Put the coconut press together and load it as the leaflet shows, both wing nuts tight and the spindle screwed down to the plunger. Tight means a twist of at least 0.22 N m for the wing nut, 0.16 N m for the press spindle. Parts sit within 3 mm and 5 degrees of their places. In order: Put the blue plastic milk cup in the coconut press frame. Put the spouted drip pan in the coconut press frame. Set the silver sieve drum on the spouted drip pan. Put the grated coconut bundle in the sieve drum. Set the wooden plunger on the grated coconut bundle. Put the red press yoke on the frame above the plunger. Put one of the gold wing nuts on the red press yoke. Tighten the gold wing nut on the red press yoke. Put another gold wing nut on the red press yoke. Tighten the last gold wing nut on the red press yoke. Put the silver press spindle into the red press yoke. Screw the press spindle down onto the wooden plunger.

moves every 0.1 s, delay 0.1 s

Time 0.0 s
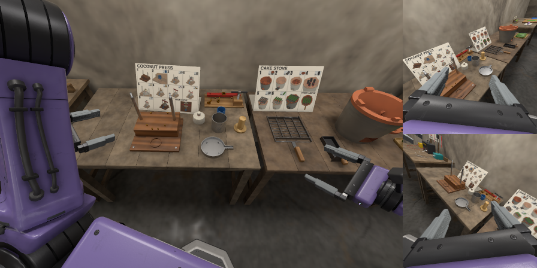C551 R583603309441531575561457566094e622594185 L425594339568532566559529425094e447517303 E519550

hold
B503500505
B512500517
B525501534
L499502503 B537502550
R500502507 B546502561
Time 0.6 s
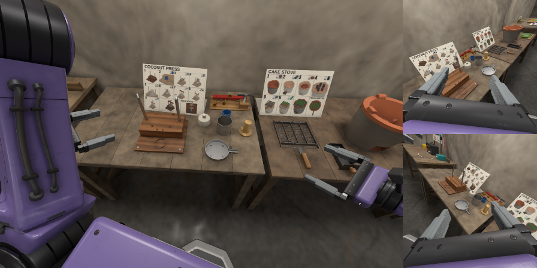C550 R583603310441530575561457566094e620594183 L425594340568531566559530425094e448518304 E519551

B551503568
R498500502 B554504573
B553504573
L498499499 B549503565
B542502555
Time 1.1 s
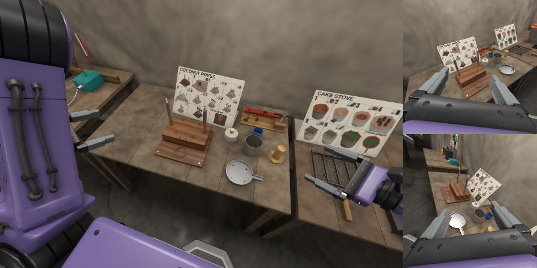C551 R582603310441531575561457566094e620593180 L425594339568532566559529425094e447517302 E519550

B532501543
L500499498 B520501527
R500498495 B508500513
L501498497 B501500512
L501498497 B499500523
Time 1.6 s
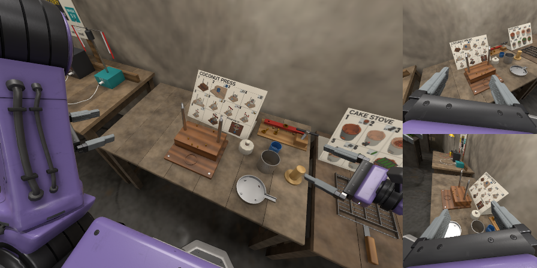C551 R583603309441531574561457567094e622593184 L425594339568532566559529425094e446517302 E519550

L500499499 B500500541
R499501503 L498501501 B500500555
B500500566
B500500572
B500500576
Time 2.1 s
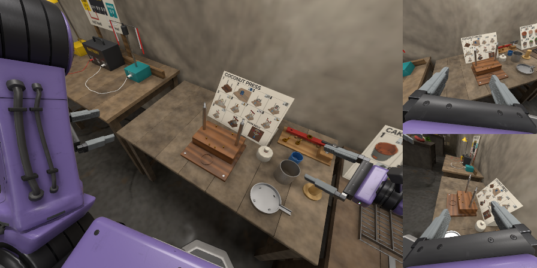C551 R583603309441531575561457566094e621593181 L425594339568532566559529425094e449517304 E519550

B500500575
R500500500 L500500499 B500500572
B500500564
B500500554
L500500500 B500500540
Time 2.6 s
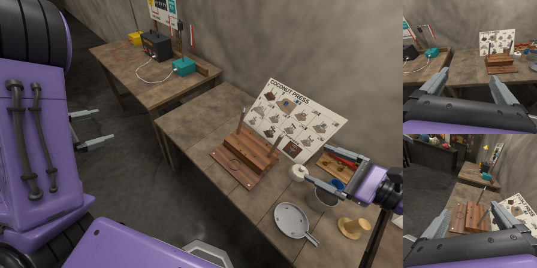C551 R582603310441531575561457566094e621593183 L424594339568532566559529425094e448517304 E519550

L501500500 B500500525
R502500499 L502500501
R503500499 L503500501
R502500499
hold
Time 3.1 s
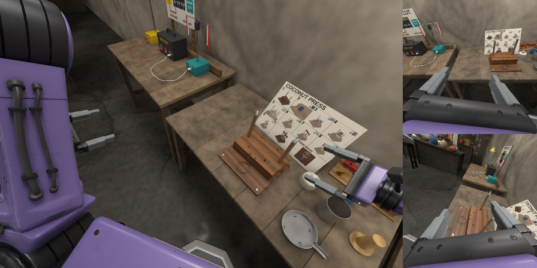C551 R583603310441531575561457566094e622593185 L425594339568532566559529425094e446517303 E519550

hold
hold
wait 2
E496500
E478499
E448497
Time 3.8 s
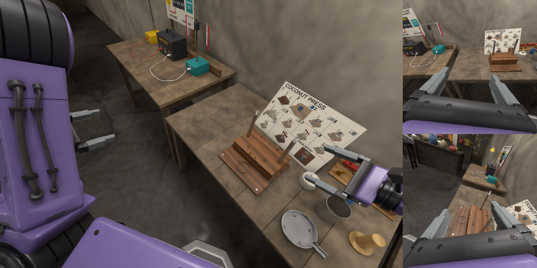C551 R583603310441531574561457566094e622593185 L425594339568532566559529425094e447517303 E519550

E413495
E382494
E362493
E356492
E366492
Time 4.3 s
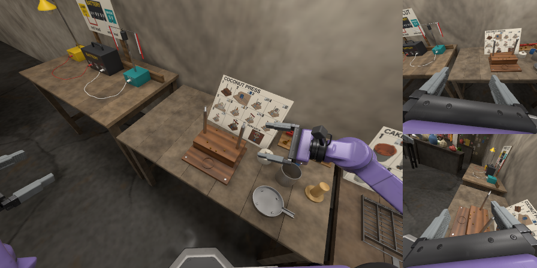C549 R542603337415531543528457586094e630594241 L387595298534532588585529456094e422518274 E494549

E389494
E425496
hold
hold
hold
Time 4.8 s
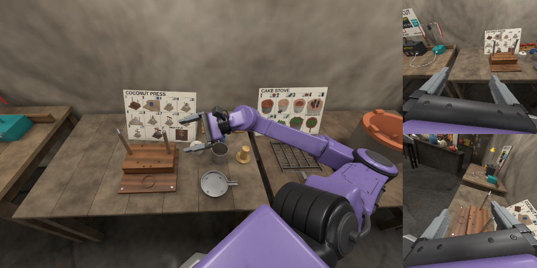C548 R482604344405531493479457588094e607594306 L369595230484532593595529507094e411518228 E463547

hold
hold
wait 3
R501502500499500498500
R503506501496501494500
R505511501494502489500
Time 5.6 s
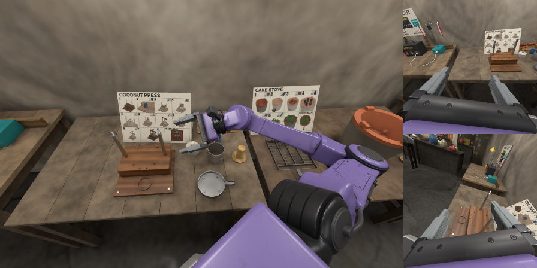C548 R480604343406532491477458588094e605594309 L369595227482532593595529508094e411518226 E462547

R507515502491504484500
R509518504489507479500
R511521506487510475500
R512522510486515472500
R513522513486519470500e490469521
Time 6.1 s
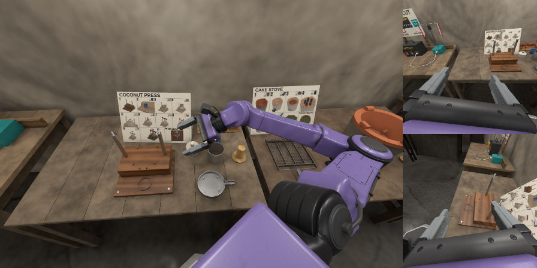C548 R483611345415552492476476594094e605588312 L369595227482532593595529508094e411518226 E462547

R512520516487524469500e486467525
R510516519489529470500e482468526
R506511521492534474500
R502505523495538478500
R497499523498540484500e473478527
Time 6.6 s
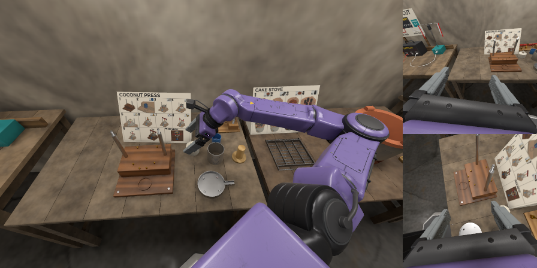C548 R487618351441581506507497600094e600577321 L369595227482532593595529509094e411518226 E462547

R492494522500541489500e471484527
R487490519501540495500e471489525
R483487516502538500500e472493523
R482485513502534505500e474497519
R482486510503530507500e477499516
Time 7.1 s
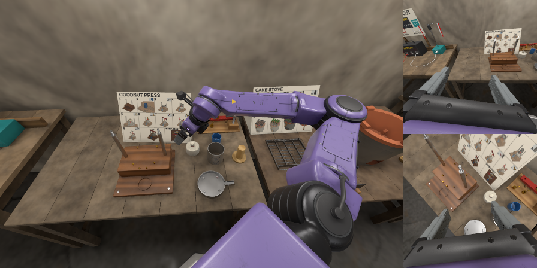C548 R483615359462587531556495583094e589570331 L369595227482532593595529509094e411518226 E462547

R484487507502525508500e480502513
R486489504502519507500e485501510
R490492503501513506500e488503507
Re495501503
hold
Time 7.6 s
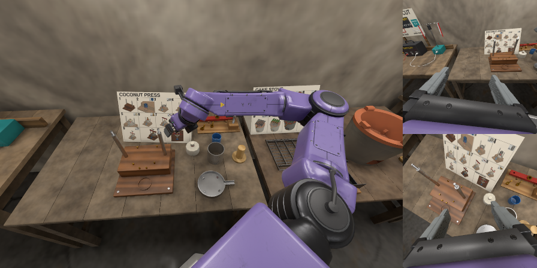C548 R478610362465582544578500562094e581570336 L369595227482532593595529508094e411518226 E462547

hold
hold
hold
R506500505500499500500
R514500511500498500500
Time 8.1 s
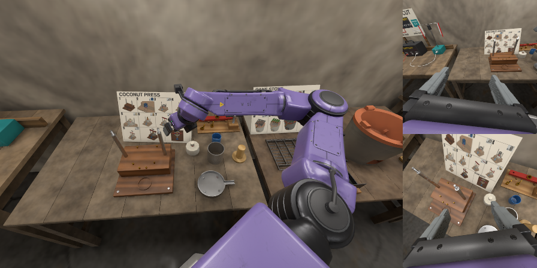C548 R477610362465582545579500561094e581570336 L369595227482532593595529508094e412518226 E462547

R529501522500496500500
R540503532500494500500
R549508539500493500500
R552514541500492500488
R553519542500492500500
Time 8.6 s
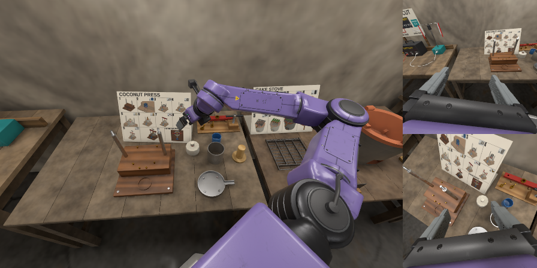C548 R490611372462582543575500566094e591572330 L369595227482532593595529508094e411518226 E462547

R553522542500492500500
R552524541500493500500e523505476
R550526540501493500500e517503481
R547531537501492501500e512502485
R543537534501492501500e508502491
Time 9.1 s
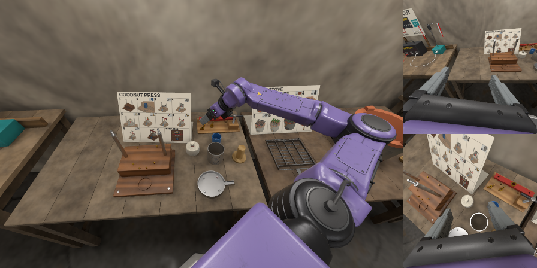C548 R510621388458582538567500574082e601576319 L369595227482532593595529508094e411518226 E462547

R538544529501492501500e504501495
R533550526501492500500
R528556522501492500500
R524561519501493500500
R522564517501493501500
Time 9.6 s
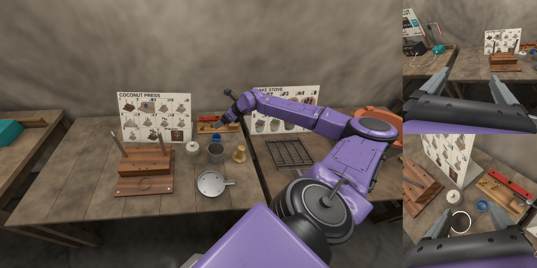C548 R524639399453582533558500581082e603576317 L369595227482532593595529508094e411518226 E462547

R521565516501493501500
R519563515501493501500
R517559514501493500500
R511550512501495500500
R505540510501496500500
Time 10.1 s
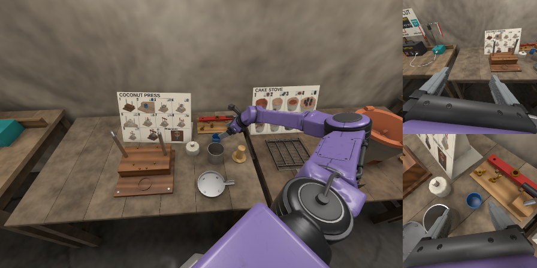C548 R532664405449581529550500587082e596578324 L369595227482532593595529508094e411518226 E462547

R499529508
R495521506
R494513504
R495508502
R497504501
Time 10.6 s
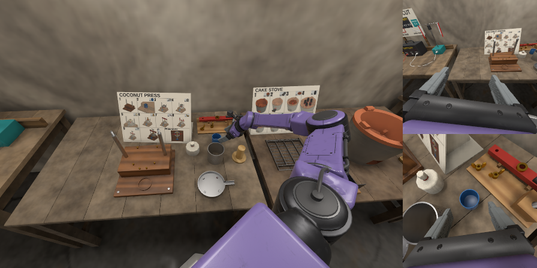C548 R532674408448581528547500588082e589581330 L369595227482532593595529508094e411518226 E462547

hold
hold
hold
R497504502
R493509504
R487517507
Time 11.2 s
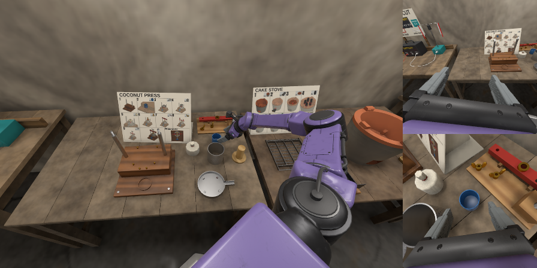C548 R531676409448581528547500588082e588582331 L369595227482532593595529508094e411518226 E462547

R483523509
R481527510
R481527510
R484524509
R487520507
